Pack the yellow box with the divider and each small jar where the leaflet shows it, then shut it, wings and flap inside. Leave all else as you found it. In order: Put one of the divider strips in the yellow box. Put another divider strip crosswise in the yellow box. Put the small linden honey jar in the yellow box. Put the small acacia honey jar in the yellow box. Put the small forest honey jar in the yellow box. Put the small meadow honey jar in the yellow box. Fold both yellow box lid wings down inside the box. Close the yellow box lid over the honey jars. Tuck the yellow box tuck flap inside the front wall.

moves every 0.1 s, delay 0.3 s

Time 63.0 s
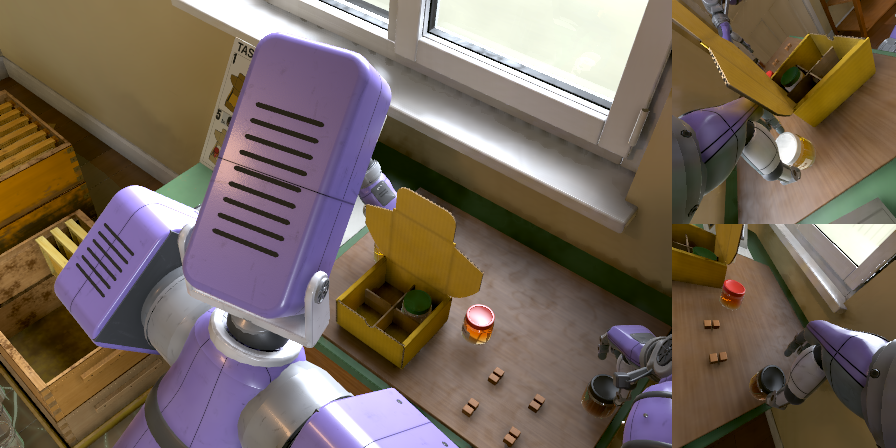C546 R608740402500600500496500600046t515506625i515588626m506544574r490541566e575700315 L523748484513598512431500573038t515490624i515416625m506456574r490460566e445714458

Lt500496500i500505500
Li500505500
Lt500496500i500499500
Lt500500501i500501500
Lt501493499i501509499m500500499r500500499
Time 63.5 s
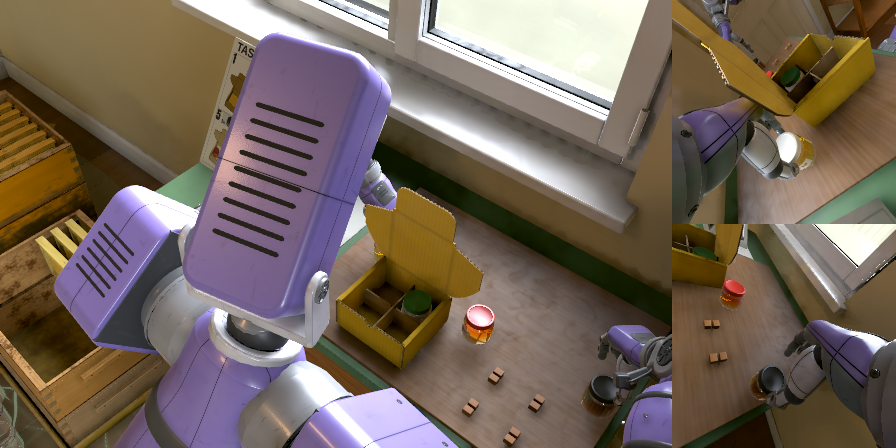C546 R608740402500600500496500600046t515506625i515588626m506544574r490541566e575700315 L523748484513598512431500573030t515484624i515422626m506456574r490460566e445714458

Lt501486498i502518497m500500497r500500497
Lt501480496i502521496
Lm500500497r500500497
Lt501479496i502521496m500500497r500500497
Lm500500497
Lm500500497r500500497
Lm500500497r500499497
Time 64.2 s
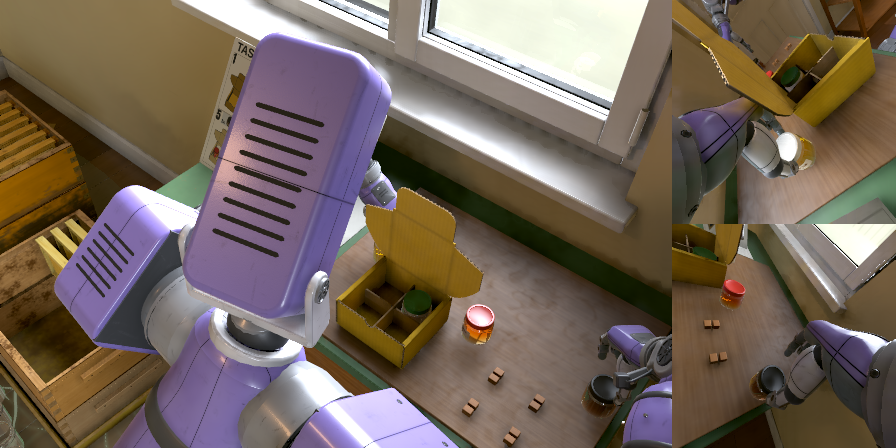C546 R607740402500600500496500600046t515506625i515588626m506544574r490541566e575700315 L523748484513598512431500573028t515483624i515424625m506456571r490460562e444714458

hold
L500499500m500500497r500499497
L500496500
L500493500m500500497r500499498
L500490500
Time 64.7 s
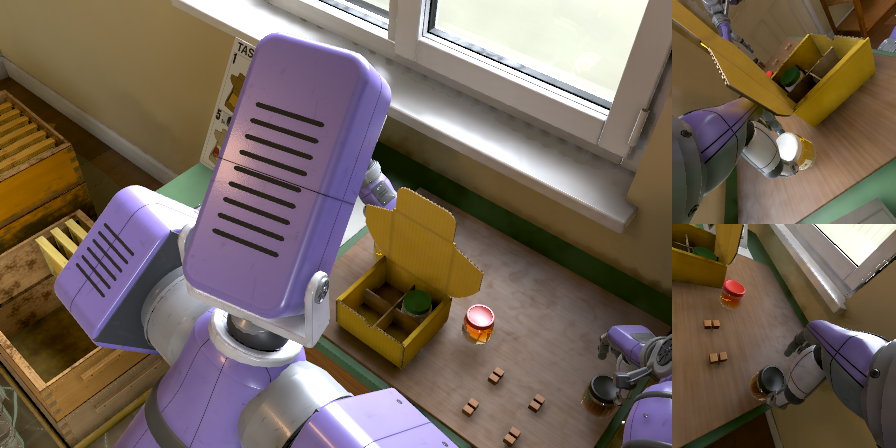C546 R607740402500600500496500600046t515506625i515588626m506544574r490541566e575700315 L523748484513598512431500573028t515483624i515424625m506456566r490459558e444714458

L499490501
L498490502t502479496m500499499r500499500
L498492501
hold
L500499500
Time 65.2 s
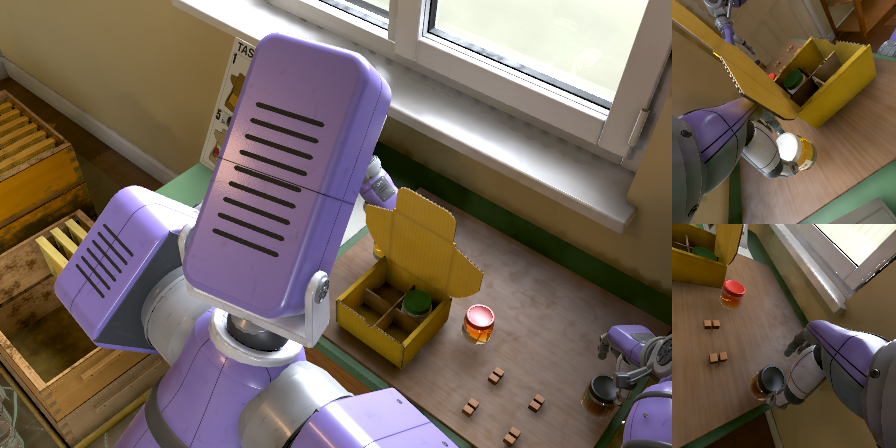C546 R608740402500600500496500600046t515506625i515588626m506544574r490541566e575700315 L523745485513598512431500573028t515483624i516424625m506456563r490458556e444712459

hold
hold
L500490501
L499481503
L498476505500499500500
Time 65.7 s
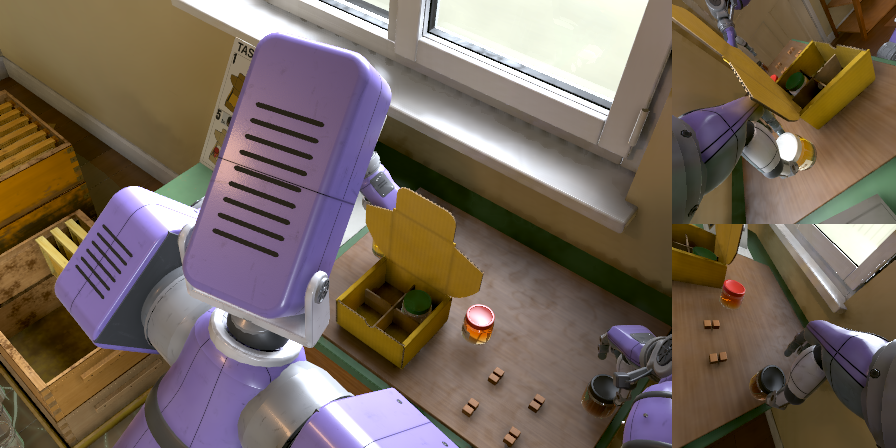C546 R608740402500600500496500600046t515506625i515588626m506544574r490541566e575700315 L523743485513598512431500573028t515483624i516424625m506455563r490457556e444712459

L496477505
L495477506500499500500
L494478507500499500500
L491478508500498500500
L486477510500497500500
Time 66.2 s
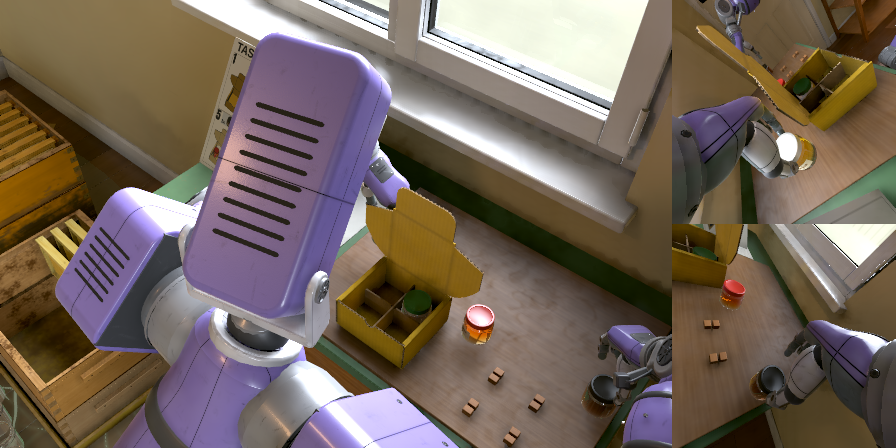C546 R608740402500600500496500600046t515506625i515588626m506544574r490541566e575700315 L521734487513598512431500572028t515483624i516424625m506455563r490457556e445708462

L481478510500496500500
L477479509500496500500
L474483507500496500500
L474489504499495500500
L472494499499493501500
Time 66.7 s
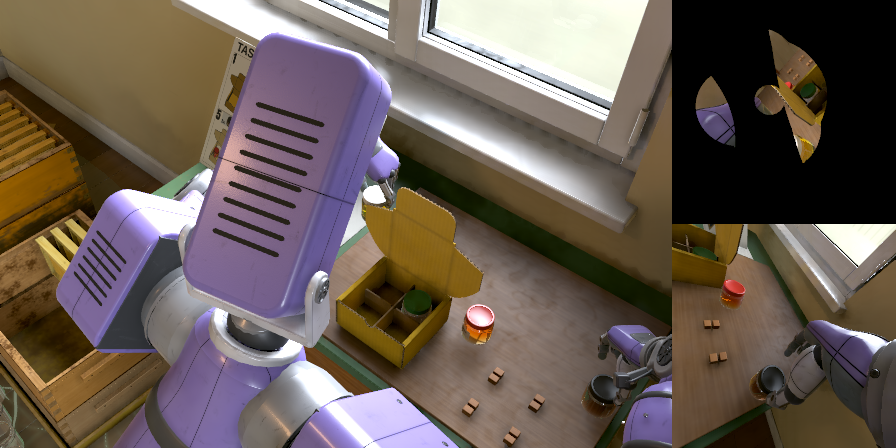C546 R608740402500600500496500600046t515506625i515588626m506544574r490541566e575700315 L514722492512598513427500568028t515483624i516424625m506455563r490457556e439703465

L471498492500491501500
L470500487500489500500
L473502483500488500500
L481504477500488500500
L489507472499487500500
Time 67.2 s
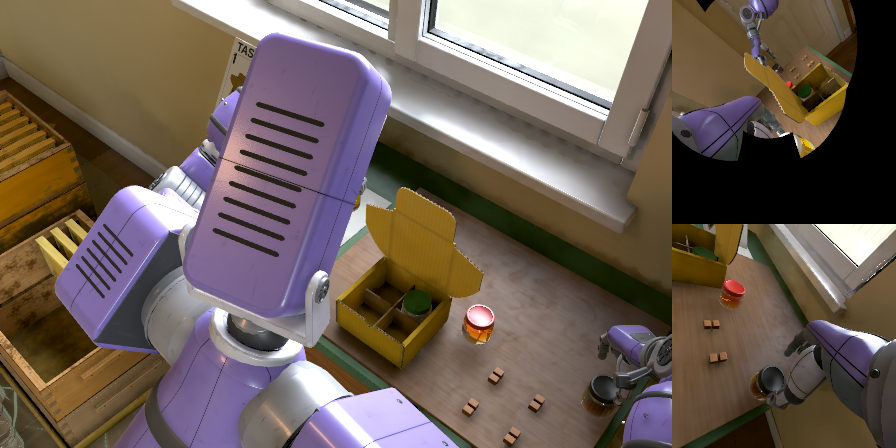C546 R608740402500600500496500600046t515506625i515588626m506544574r490541566e575700315 L500718491510598515419500558028t515483624i516424625m506455563r490457556e423704462

L497508467499487500500
L504509465500487500500
L512508469500487500500
L517506474500488500500
L521504478501489500500
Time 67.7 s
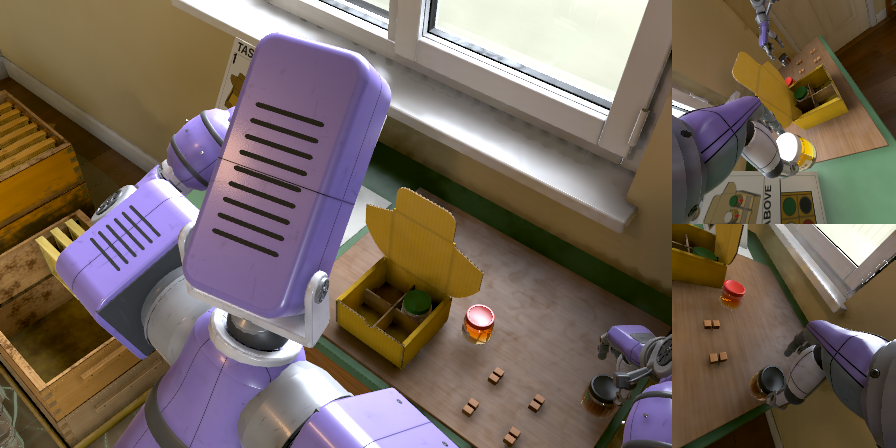C546 R607740402500600500496500600046t515506625i515588626m506544574r490541566e575700315 L493721477507598517407500538028t515483624i516424625m506455563r490457556e409708454

L524503479503490499500
L525503480503490499500
L526503481503490499500
L525503484502490500500
L525503486502491500500
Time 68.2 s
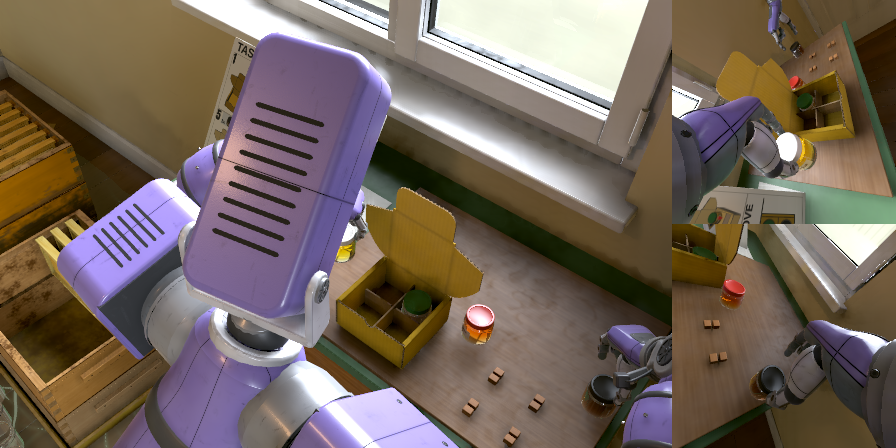C546 R607740402500600500496500600046t515506625i515588626m506544574r490541566e575700315 L503724464503598521401499517028t515483624i516424625m506455563r490457556e416713454

L526503488502492499500
L526504490501493499500
L522507494500494500500
L515509499500496500500
L508514501500497499500
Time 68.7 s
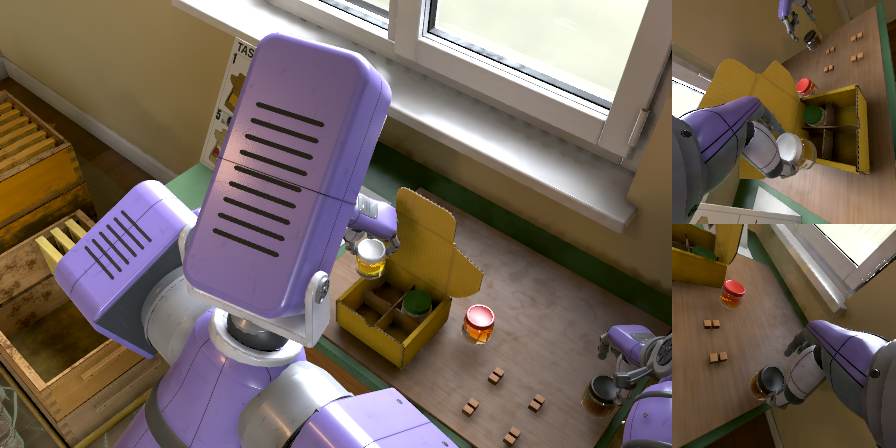C546 R607740402500600500496500600046t515506625i515588626m506544574r490541566e575700315 L517726457500597524400500500028t515483624i516424625m506455563r490457556e433719453

L504518501500499499500
L501513501
Lt503479496
hold
hold
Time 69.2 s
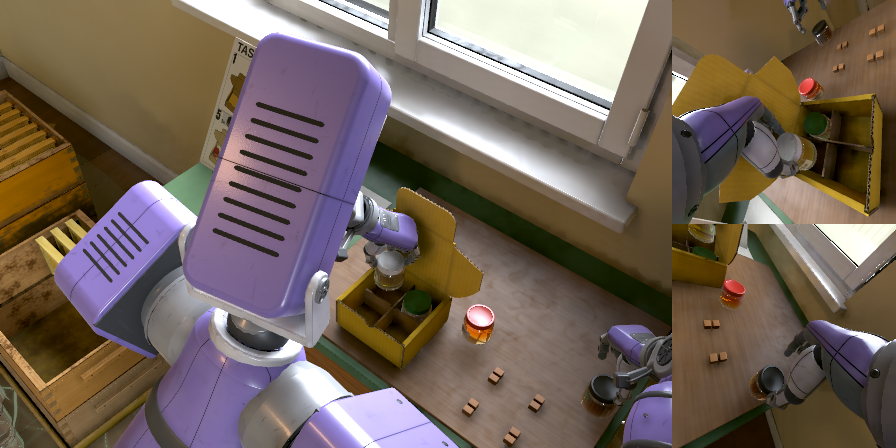C546 R607740402500600500496500600046t515506625i515588626m506544574r490541566e575700315 L522733456499597524400500494028t515483624i516424625m506455563r490457556e435722451

hold
L501503500
L503506500
L503508500
L502509500
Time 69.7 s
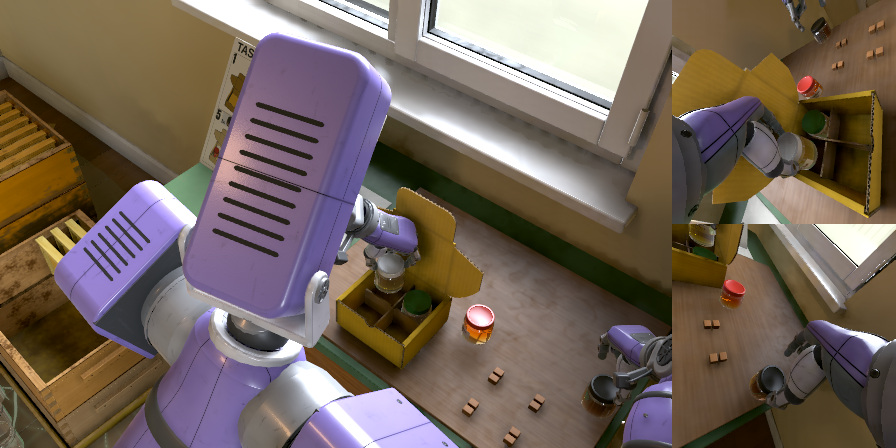C546 R607740402500600500496500600046t515506625i515588626m506544574r490541566e575700315 L522734456499597524400500494028t517483624i516425625m506455563r490457556e434722451

L500511501
L500512500
L500513500
L500512500t500478496
L499511500
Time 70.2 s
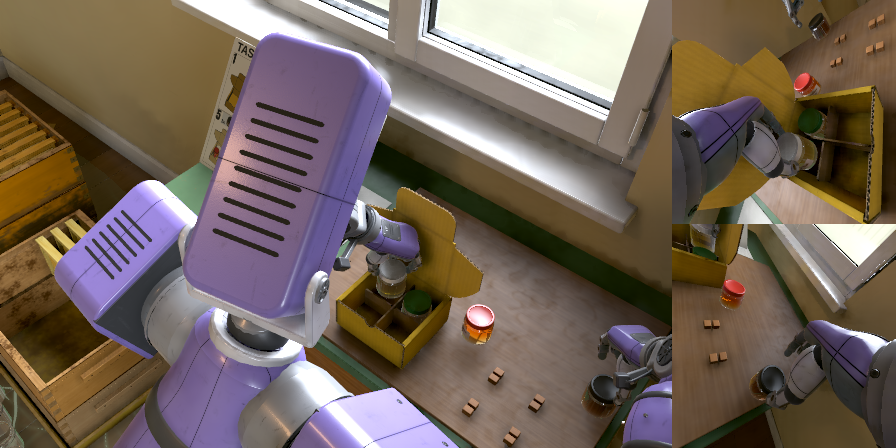C546 R608740402500600500496500600046t515506625i515588626m506544574r490541566e575700315 L523739456499597524400500494028t517483624i516425625m506455563r490457556e433724449

L500509500
L500507500
L500506499
L500504500
L500503500
